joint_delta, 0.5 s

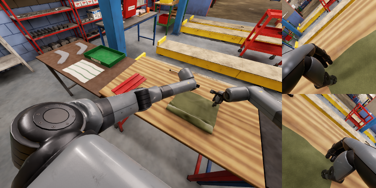R joints 67 38 -74 46 -116 43 -143, 742 -178 35, -3 0 -100, 100 -9 -3, 33, tips 17 22 123, 26 72 124, 6 72 125, -15 72 121. L joints 59 6 -42 37 23 -51 36, 761 42 32, -3 1 -100, -100 9 3, 33, tips 17 -22 124, 26 -72 125, 6 -72 125, -13 -40 66. Torso joints 749. Base. Camera 116 41 620, 55 34 -76, 52 -85 0

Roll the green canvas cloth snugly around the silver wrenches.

R493464511432522483453501t500500500i500500500m500500500r500500500 L539466489392534552479501t500500500i500500500m500500500r500500500 B500500500
